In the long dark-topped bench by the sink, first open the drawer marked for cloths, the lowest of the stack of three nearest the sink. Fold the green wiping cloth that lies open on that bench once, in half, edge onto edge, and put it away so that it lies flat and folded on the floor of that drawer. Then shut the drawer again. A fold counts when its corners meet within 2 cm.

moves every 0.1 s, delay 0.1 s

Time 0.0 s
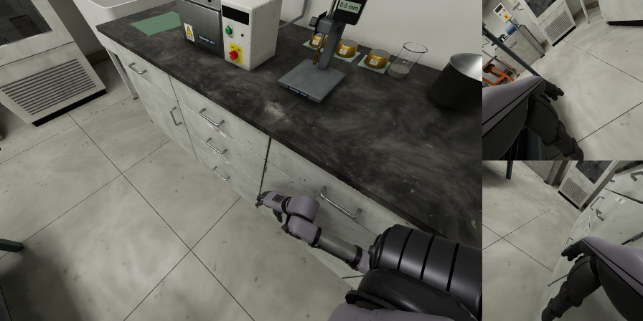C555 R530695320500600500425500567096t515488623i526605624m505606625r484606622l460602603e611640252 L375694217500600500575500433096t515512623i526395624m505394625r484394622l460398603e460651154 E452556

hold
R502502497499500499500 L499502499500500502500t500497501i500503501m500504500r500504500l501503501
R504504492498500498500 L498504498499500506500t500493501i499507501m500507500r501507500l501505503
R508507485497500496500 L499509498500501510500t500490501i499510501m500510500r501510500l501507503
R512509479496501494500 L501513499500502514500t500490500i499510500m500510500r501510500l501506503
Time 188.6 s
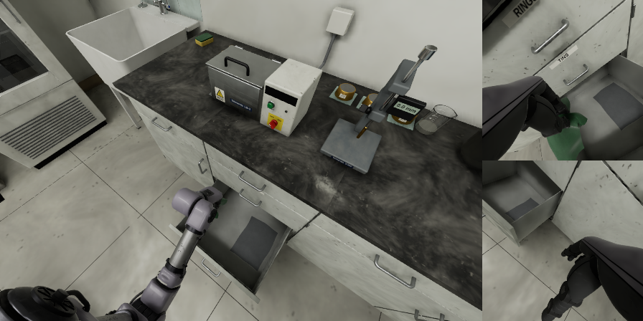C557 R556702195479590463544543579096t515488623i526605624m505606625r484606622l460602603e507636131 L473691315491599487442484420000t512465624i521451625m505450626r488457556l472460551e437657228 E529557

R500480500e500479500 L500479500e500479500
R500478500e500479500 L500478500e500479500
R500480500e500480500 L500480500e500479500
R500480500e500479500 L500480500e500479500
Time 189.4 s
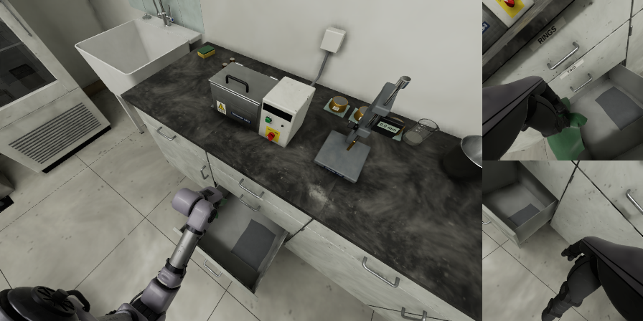C557 R556702195479590463544543579096t515488623i526605624m505606625r484606622l460602603e507635131 L473692315491599487442484420000t512465624i521451625m505450626r488457556l472460551e437656228 E529557

R500478500e500479500 L500478500e500479500
R500480500e500480500 L500480501e500480500
R500480500e500479500 L500480500e500479500
R500479500e500479500 L500479500e500478500
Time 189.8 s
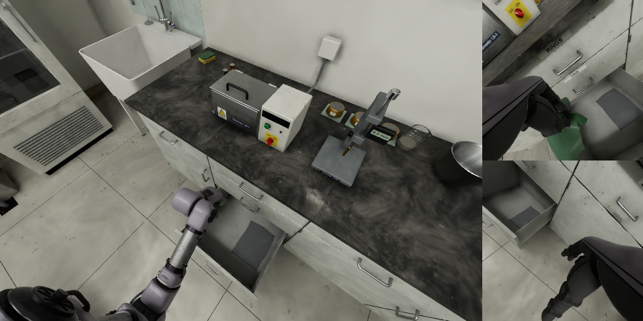C557 R556702195479590463544543579096t515488623i526605624m505606625r484606622l460602603e507636131 L473692315491599487442484420000t512465624i521451625m505450626r488457556l472460551e437657228 E529557

R500481500e500479500 L500481500e499479500
R500484500e500480501 L500484500e499479499
R500488500e500483501 L500488500e499482499
R500491500e500488500 L500491500e500488499
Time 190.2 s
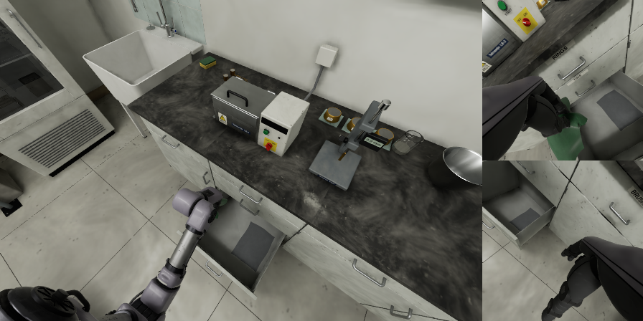C557 R556704195479590462544543579096t515488623i526605624m505606625r484606622l460602603e507636131 L473693315491599487442484420000t512465624i521451625m505450626r488457556l472460551e437657228 E529557

R500495500e500495500 L500495500e500495500
R500497500
hold
hold
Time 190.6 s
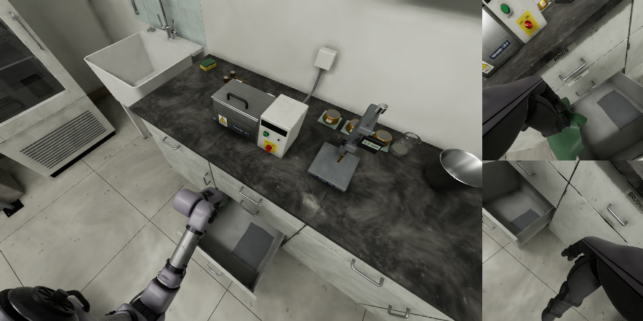C557 R556704195479590463544543579096t515488623i526605624m505606625r484606622l460602603e507635131 L473693315491599487442484420000t512465624i521451625m505450626r488457556l472460551e437656228 E529557

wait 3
R500498500 L500498500
R500492500e500493500 L500492500e500493500
R500484500e500484500 L500484500e500484500
R500477500e500478500 L500477500e500478500
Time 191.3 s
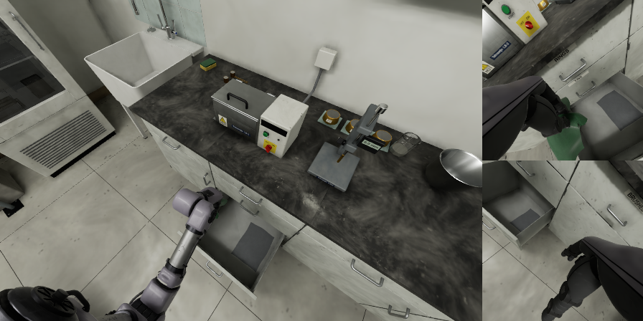C557 R556704195479590463544543579096t515488623i526605624m505606625r484606622l460602603e507634131 L473693315491599487442484420000t512465624i521451625m505450626r488457556l472460551e437655228 E529557

R500473500e500477500 L500474500e501478500
R500475500e500479500 L500476500e501479501
R500478500e500479500 L500477500e500479500
R500483500e500480501 L500482500e499479499
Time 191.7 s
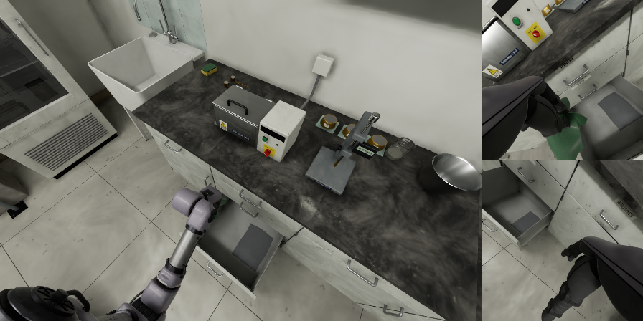C557 R556702195479590463544543579096t515488623i526605624m505606625r484606622l460602603e507635131 L473692315491599487442484420000t512465624i521451625m505450626r488457556l472460551e437656229 E529557

R500490500e501484501 L500489500e499483499
hold
hold
hold
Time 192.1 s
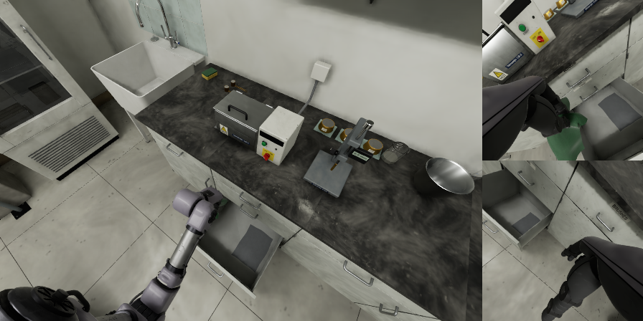C557 R556704195479590463544543579096t515488623i526605624m505606625r484606622l460602603e508635131 L473693315491599487442484420000t512465624i521451625m505450626r488457556l472460551e437656228 E529557

L500499500
hold
hold
hold
L501490497501505499500
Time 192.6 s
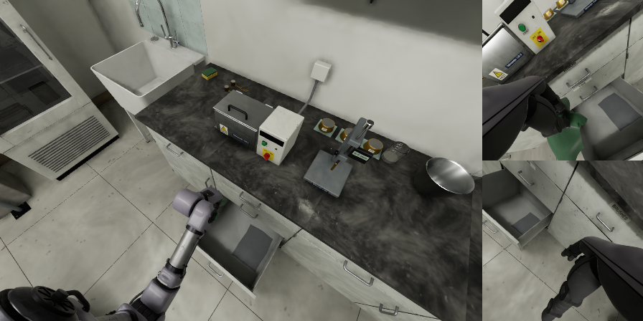C557 R556704195479590463544543579096t515488623i526605624m505606625r484606622l460602603e508635131 L473693315491599487442484420000t512465624i521451625m505450626r488457556l472460551e437656228 E529557

L502479493502510497500
L502472491503513496500
L503468490504515495500
L504466490504516495500
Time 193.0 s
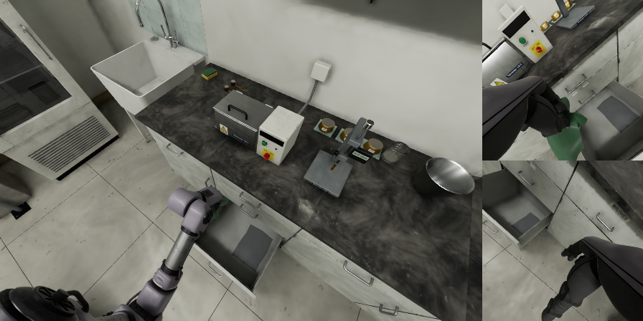C557 R556704195479590463544543579096t515488623i526605624m505606625r484606622l460602603e508635131 L474686313493599491432489427000t512465624i521451625m505450626r488457556l472460551e435656228 E529557

L504466489504516495500
L504467490503516495500
L504468491503516494500
L506469493503515494500
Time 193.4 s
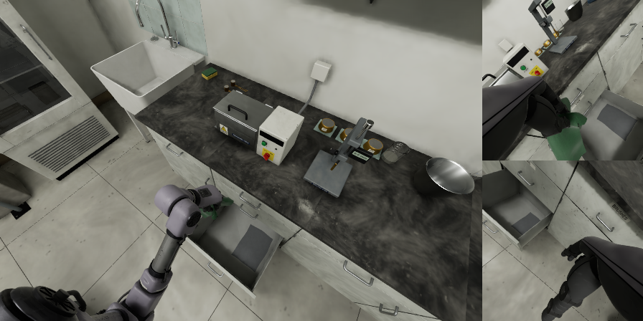C557 R556704195479590463544543579096t515488623i526605624m505606625r484606622l460602603e508635131 L475672309499600498417498445000t512465624i521450625m505450626r488457556l472460551e428656230 E529557

L508469495502515494500
L511471498502516494500
L512473501501516494500
L515474503501516493500
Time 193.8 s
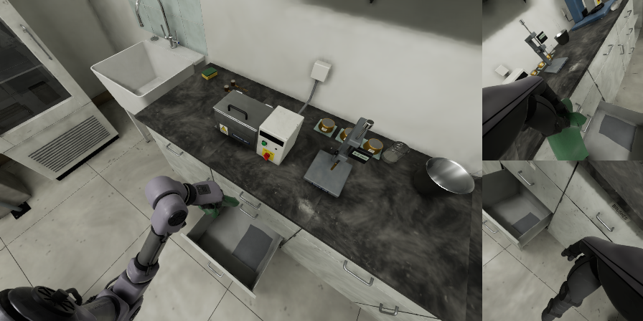C557 R556704195479590463544543579096t515488623i526605624m505606625r484606622l460602603e508635131 L479659307507600502407507464000t512465624i521450625m505450626r488457556l472460551e419654239 E529557

L516475504501515493500
L517475505500516492500
L517476505500516493500
L517476506501515493500
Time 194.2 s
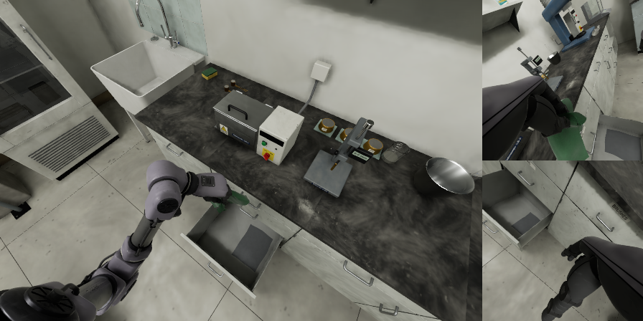C557 R556704195479590463544543579096t515488623i526605624m505606625r484606622l460602603e507635131 L486649308517599501402517487000t513465624i521450625m505450626r488457556l472460551e414651254 E529557

L517477505501514493500
L515480504500513494500
L511485504500510495500
L506492502500506497500
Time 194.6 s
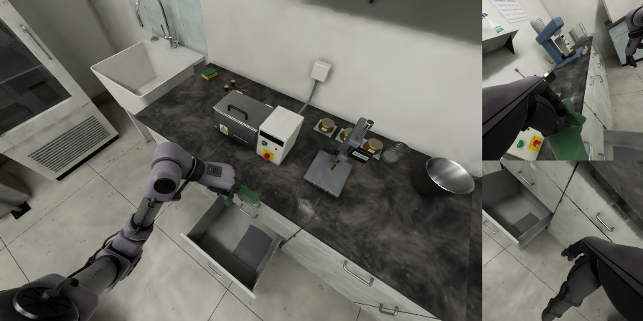C557 R556704195479590463544543579096t515488623i526605624m505606625r484606622l460602603e507635131 L493639310525597497404525508000t513465624i521450625m505450626r488457556l472460551e416648266 E529557

hold
hold
L500500500
hold
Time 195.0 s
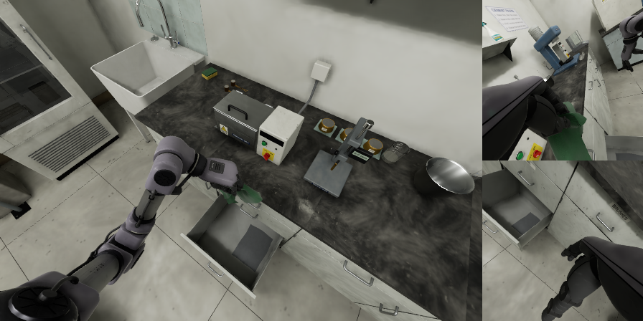C557 R556704195479590463544543579096t515488623i526605624m505606625r484606622l460602603e508635131 L494637310527596496405528513000t513465624i521450625m505450626r488457556l472460551e417647269 E529557

hold
E497500
E480500
E451500
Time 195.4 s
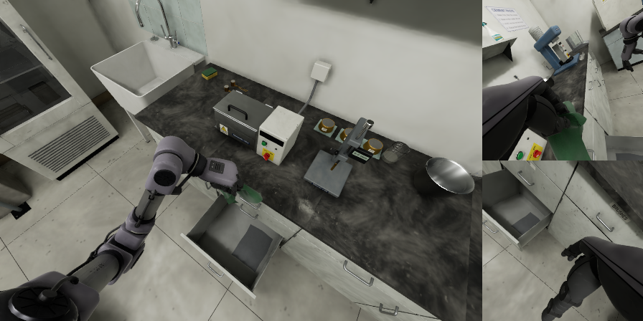C557 R556704195479590463544543579096t515488623i526605624m505606625r484606622l460602603e508635131 L494637310527596496405528512000t513465624i521450625m505450626r488457556l472460551e417647269 E529557

E421500
E403500
E406500
E431500
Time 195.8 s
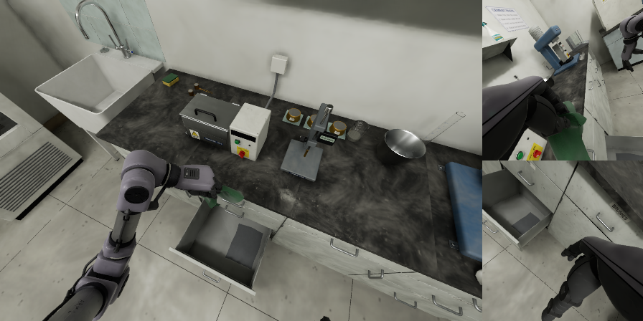C557 R564704210490590459522543588096t515488623i526605624m505606625r484606622l460602603e534635136 L475637306528596503405528488000t513465624i521450625m505450626r488457556l472460551e410647246 E514557

hold
hold
hold
hold
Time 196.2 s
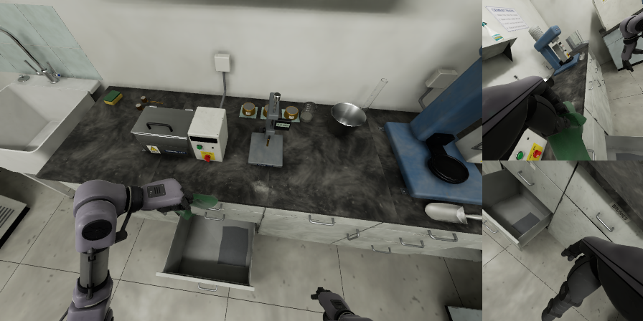C557 R568704226500590457501543590096t515488623i526605624m505606625r484606622l460602603e556635147 L459637298526596510410528466000t513465624i521450625m505450626r488457556l472460551e410647225 E500557

hold
hold
hold
hold
hold
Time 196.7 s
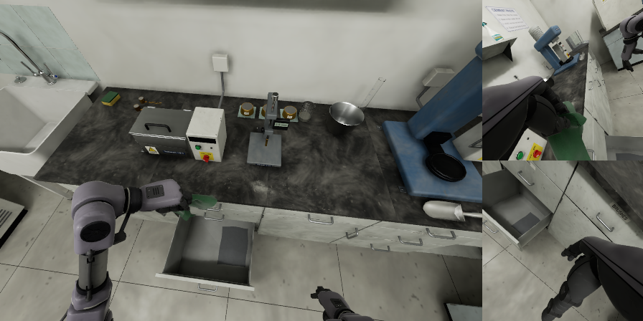C557 R568704226500590457501543590096t515488623i526605624m505606625r484606622l460602603e556635147 L459637298526596510410528465000t513465624i521450625m505450626r488457556l472460551e410647224 E500557

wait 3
B501497500
B502490499
B504482498
B506475496
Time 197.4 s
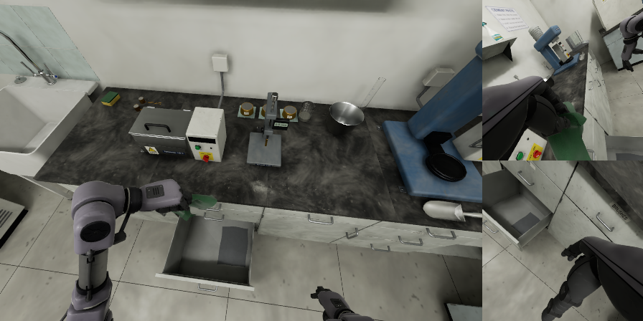C557 R568704226500590457501543590096t515488623i526605624m505606625r484606622l460602603e556635147 L458637298526596510410528465000t513465624i521450625m505450626r488457556l472460551e411647224 E500557

B508468495
B510461494
B511454494
B512449493
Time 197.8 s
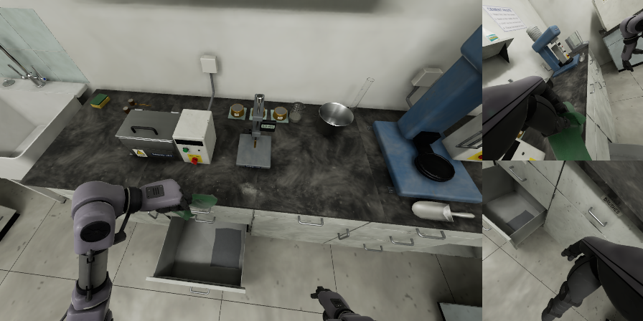C557 R568704226500590457501543590096t515488623i526605624m505606625r484606622l460602603e556635147 L458637298526596510410528465000t513465624i521450625m505450626r488457556l472460551e410647224 E500557

B513444492
B515440492
B516436491
B516433491
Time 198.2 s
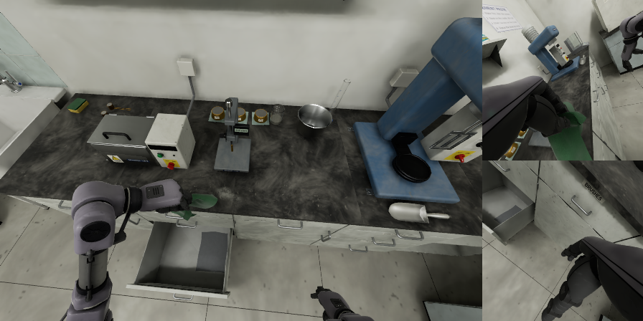C557 R568704226500590457501543590096t515488623i526605624m505606625r484606622l460602603e559635148 L459637298526596510410528465000t513465624i521450625m505450626r488457556l472460551e414647226 E500557

B516431490
B517428490
B517429490
B517428490
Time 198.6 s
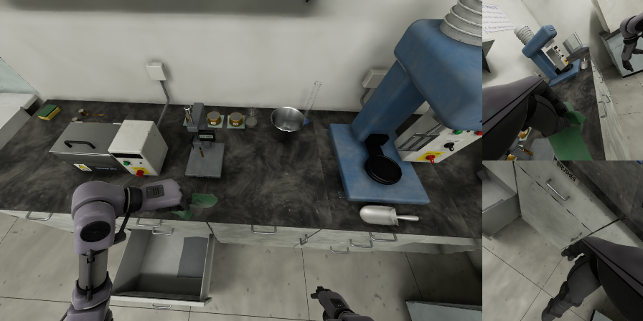C557 R568704226500590457501543590096t515488623i526605624m505606625r484606622l460602603e556635147 L459637298526596510410528465000t513465624i521450625m505450626r488457556l472460551e410647224 E500557

B517428490
B517429490
B516432490
B515437491
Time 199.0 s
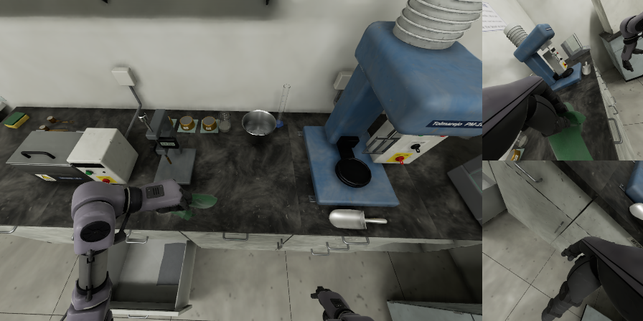C557 R568704226500590457501543590096t515488623i526605624m505606625r484606622l460602603e556635147 L459637298526596510410528465000t513465624i521450625m505450626r488457556l472460551e410647224 E500557

B514441492
B513446493
B512450493
B510457494
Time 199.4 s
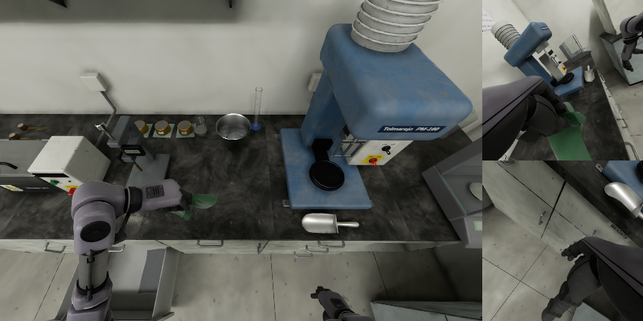C557 R568704226500590457501543590096t515488623i526605624m505606625r484606622l460602603e556635147 L459637298526596510410528465000t513465624i521450625m505450626r488457556l472460551e410647224 E500557

B509464495
B507471496
B506476496
B504483497
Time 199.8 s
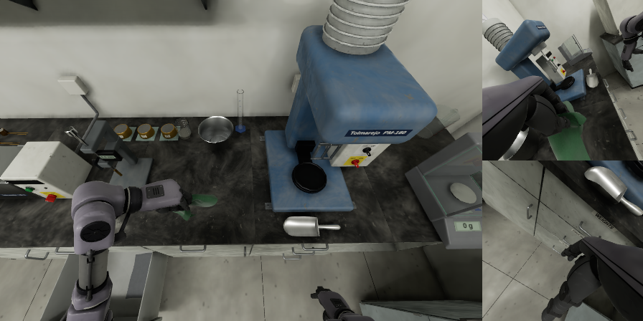C557 R568704226500590457501543590096t515488623i526605624m505606625r484606622l460602603e556635147 L459637298526596510410528465000t513465624i521450625m505450626r488457556l472460551e410647224 E500557

B502492499
hold
hold
hold
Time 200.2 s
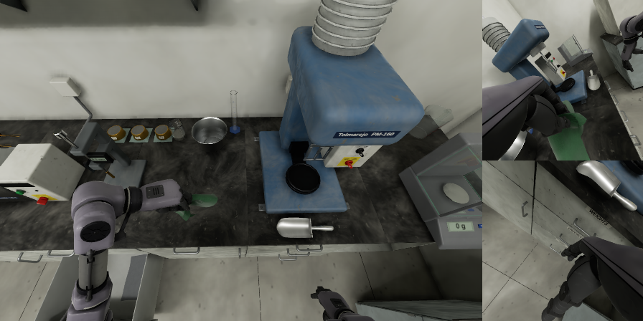C557 R568704226500590457501543590096t515488623i526605624m505606625r484606622l460602603e556635147 L459637298526596510410528465000t513465624i521450625m505450626r488457556l472460551e410647224 E500557

hold
hold
hold
hold
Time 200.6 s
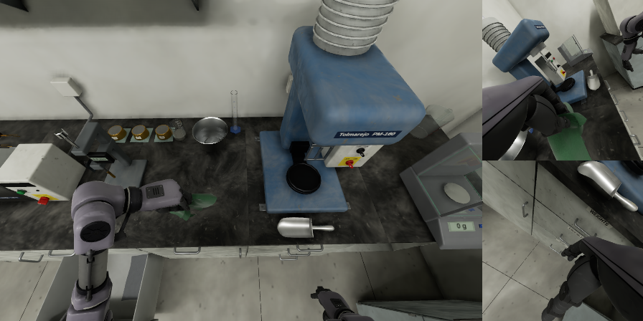C557 R568704226500590457501543590096t515488623i526605624m505606625r484606622l460602603e556635147 L459637298526596510410528465000t513465624i521450625m505450626r488457556l472460551e410647224 E500557

hold
hold
hold
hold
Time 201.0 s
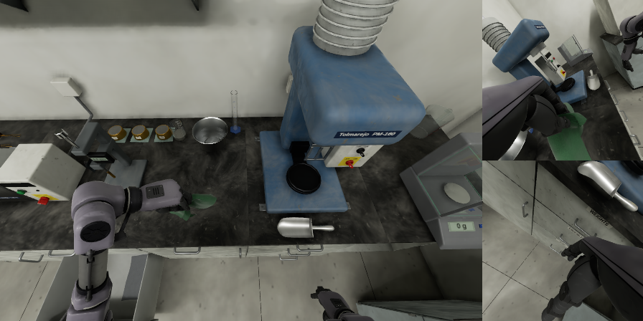C557 R568704226500590457501543590096t515488623i526605624m505606625r484606622l460602603e556635147 L459637298526596510410528465000t513465624i521450625m505450626r488457556l472460551e410647224 E500557

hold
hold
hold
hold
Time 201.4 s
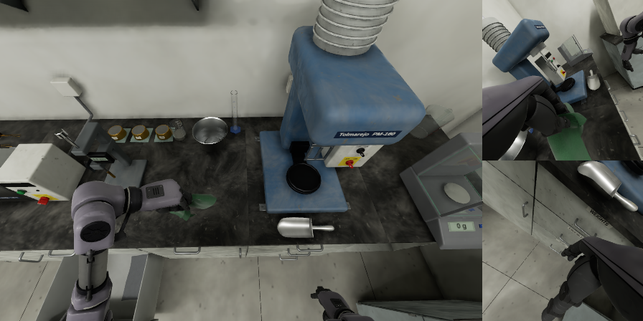C557 R568704226500590457501543590096t515488623i526605624m505606625r484606622l460602603e556635147 L459637298526596510410528465000t513465624i521450625m505450626r488457556l472460551e410647224 E500557

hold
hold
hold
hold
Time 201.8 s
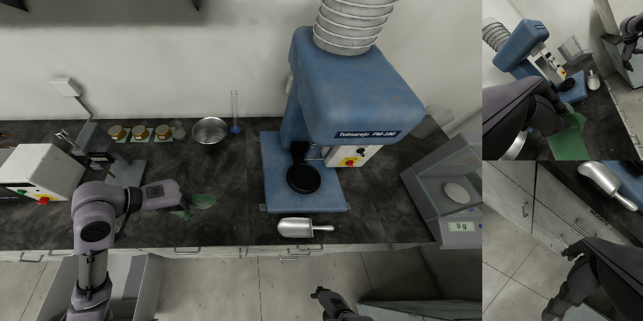C557 R568704226500590457501543590096t515488623i526605624m505606625r484606622l460602603e556635147 L459637298526596510410528465000t513465624i521450625m505450626r488457556l472460551e410647224 E500557

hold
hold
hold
L499514504499499502500
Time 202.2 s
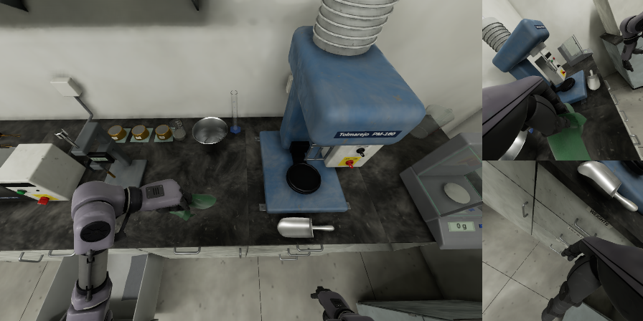C557 R568704226500590457501543590096t515488623i526605624m505606625r484606622l460602603e556635147 L459637298526596510410528465000t513465624i521450625m505450626r488457556l472460551e410647224 E500557

L498528510499499504500
L498533517499499505500
L498530523499499504500
L498527527498499504500
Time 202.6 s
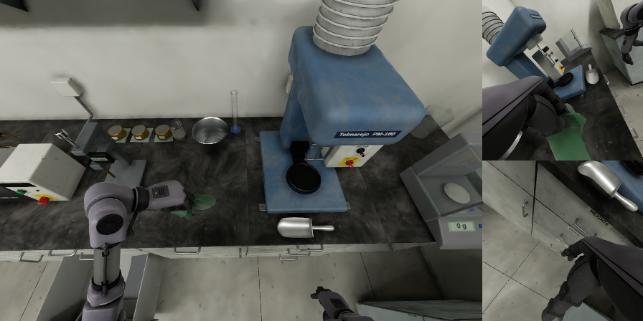C557 R568704226500590457501543590096t515488623i526605624m505606625r484606622l460602603e556635147 L458646302522597509410524464000t513465624i521450625m505450626r488457556l472460551e419650225 E500557

L498526527498500504500
L499526528499500504500
L498526528500500504500
L498525527500500504500
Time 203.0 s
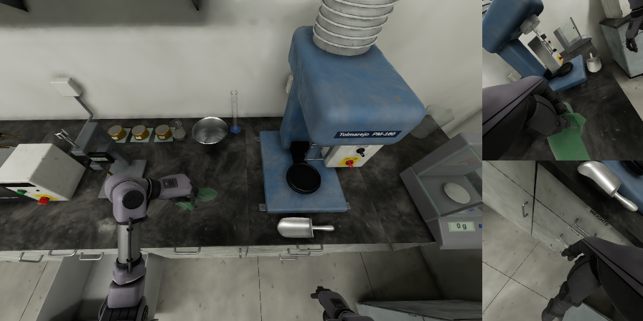C557 R568704226500590457501543590096t515488623i526605624m505606625r484606622l460602603e556635147 L457658313517598506409518463000t513465624i521450625m505450626r488457556l472460551e429650232 E500557

L498526528499500504500
L499525529499500504500
L499525528499500504500
L498524528500500504500
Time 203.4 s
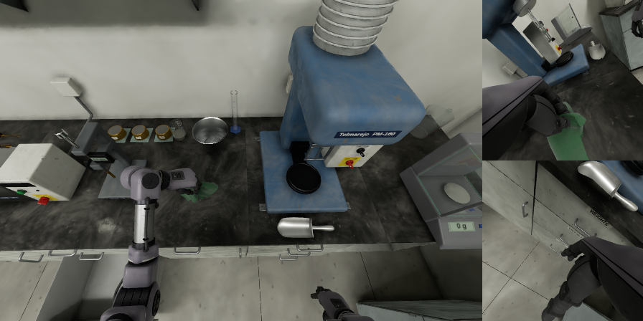C557 R568704226500590457501543590096t515488623i526605624m505606625r484606622l460602603e556635147 L456669325512599504408513463000t513465624i521450625m505450626r488457556l472460551e436648240 E500557

L498522527500499503500
L498520528499499503500
L498521528499500504500
L498520529500500504500
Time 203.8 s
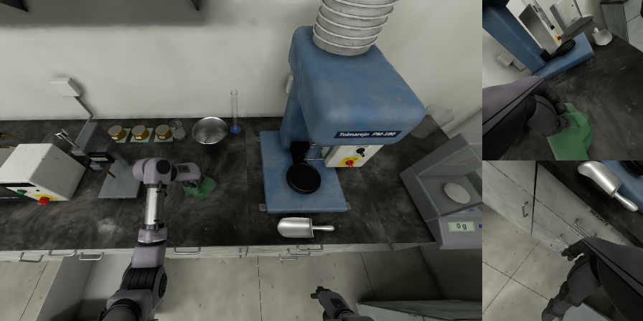C557 R568704226500590457501543590096t515488623i526605624m505606625r484606622l460602603e556635147 L455678336508600502408508462000t513465624i521451625m505450626r488457556l472460551e439643250 E500557

L498519528500500503500
L498518527499500503500
L497519528499500503500
L498518526500500503500
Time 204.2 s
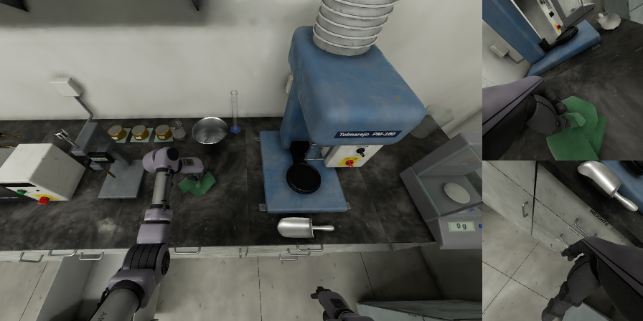C557 R568704226500590457501543590096t515488623i526605624m505606625r484606622l460602603e556635147 L454687348504600501407504463000t513465624i521451625m505450626r488457556l472460551e441634263 E500557

L499515521500499503500
L499510513
hold
hold
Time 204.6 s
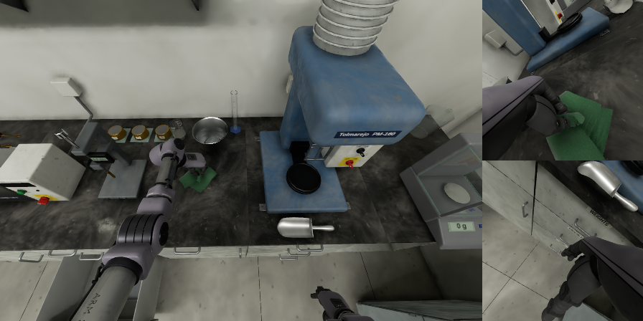C557 R568704226500590457501543590096t515488623i526605624m505606625r484606622l460602603e556635147 L454692357500600500407500462000t513465624i521451625m505450626r488457556l472460551e442618276 E500557

hold
L500503498
L500503497
L501504488
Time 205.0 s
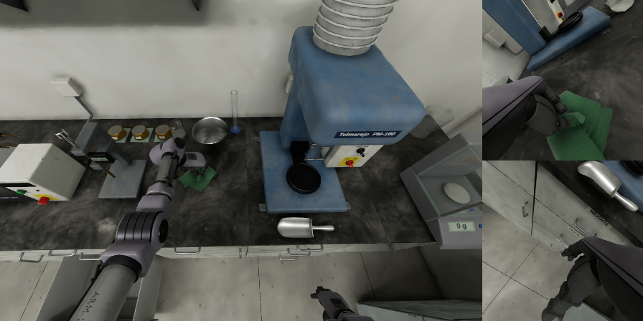C557 R568704226500590457501543590096t515488623i526605624m505606625r484606622l460602603e556635147 L454692357500600500407500462000t512465624i521451625m505450626r488457556l472460551e442618276 E500557

L501504478
L502504470
L502503469
L502503469
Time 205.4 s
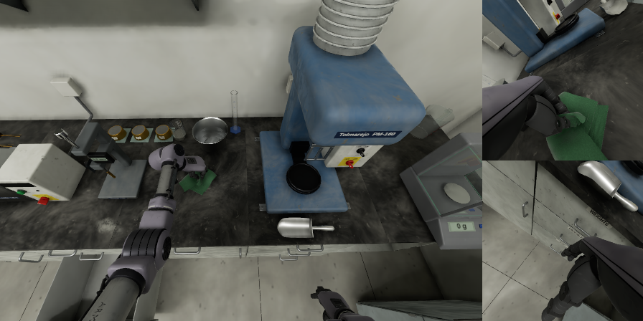C557 R568704226500590457501543590096t515488623i526605624m505606625r484606622l460602603e556635147 L454692351500600501407500462000t513465624i521451625m505450626r488457556l472460551e443630267 E500557

L502503469
L502503469
L502503470
L501503470
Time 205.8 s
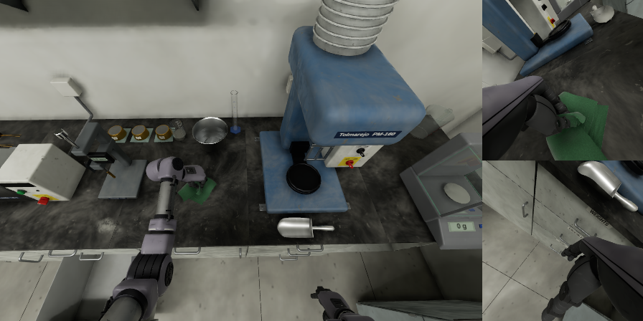C557 R568704226500590457501543590096t515488623i526605624m505606625r484606622l460602603e556635147 L455692339500600501407500462000t513465624i521451625m505450626r488457556l472460551e443641254 E500557

L501503470
L501504471
L502504473
L501503482
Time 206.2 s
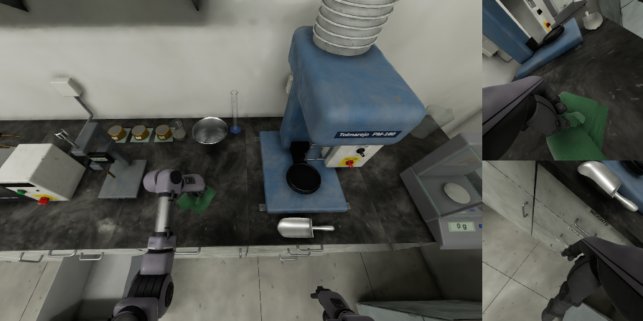C557 R568704226500590457501543590096t515488623i526605624m505606625r484606622l460602603e556635147 L456693329500600501408500462000t513465624i521451625m505450626r488457556l472460551e443647243 E500557

hold
L500503496
hold
L500501497
